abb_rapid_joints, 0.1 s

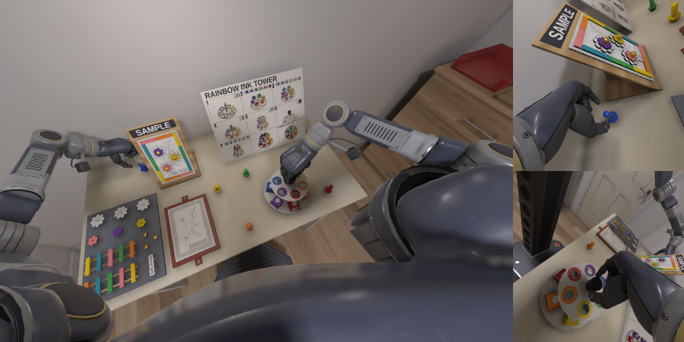R joints 74 76 -100 106 113 -77 -82, 328 -208 136, -2 3 -100, -32 95 3, 18, tips 15 23 124, 16 68 125, 7 45 69, -10 42 62, -22 41 56. L joints 48 70 -82 36 112 -70 -84, 596 355 72, 3 -5 -100, -48 87 -5, 25, tips 16 -19 125, 15 -74 125, 6 -43 74, -10 -40 66, -22 -39 60. Torso joints 613. Base. Head -15 60. Camera 98 -17 657, 48 -13 -87, -26 -96 0
T_ROB_R: MoveAbsJ [74.2,76.4,-100.3,105.5,112.8,-76.5,-82.0], vmax, fine, tool0;
T_ROB_R: g_MoveTo 18.3;
T_ROB_R: Set_thumb [14.8,23.2,124.1];
T_ROB_R: Set_index [15.5,68.4,125.5];
T_ROB_R: Set_middle [6.8,44.5,69.4];
T_ROB_R: Set_ring [-9.6,42.3,61.8];
T_ROB_R: Set_little [-21.9,40.5,56.2];
T_ROB_L: MoveAbsJ [47.9,69.8,-81.6,36.2,112.2,-69.9,-84.1], vmax, fine, tool0;
T_ROB_L: g_MoveTo 24.9;
T_ROB_L: Set_thumb [15.5,-18.8,124.7];
T_ROB_L: Set_index [14.9,-74.2,125.4];
T_ROB_L: Set_middle [6.4,-43.2,73.9];
T_ROB_L: Set_ring [-9.8,-40.1,65.7];
T_ROB_L: Set_little [-21.6,-38.8,59.6];
Set_torso [612.7];
Set_base [0.0,0.0,0.0];
Set_head [-15.4,60.0];

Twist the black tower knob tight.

T_ROB_R: g_MoveTo 15.4;
T_ROB_R: Set_thumb [2.0,26.2,124.1];
T_ROB_R: Set_index [27.8,65.3,125.5];
T_ROB_R: Set_middle [6.8,44.5,68.5];
T_ROB_R: Set_ring [-9.6,42.3,61.4];
T_ROB_R: Set_little [-21.6,40.6,55.8];
T_ROB_L: g_MoveTo 25.1;
T_ROB_L: Set_thumb [15.3,-18.3,124.7];
T_ROB_L: Set_index [14.9,-74.7,125.3];
T_ROB_L: Set_middle [6.3,-43.4,73.7];
T_ROB_L: Set_ring [-9.8,-40.1,65.8];
T_ROB_L: Set_little [-21.3,-38.9,59.1];
Set_base [-0.1,-0.1,0.0];
Set_head [-15.3,60.0];
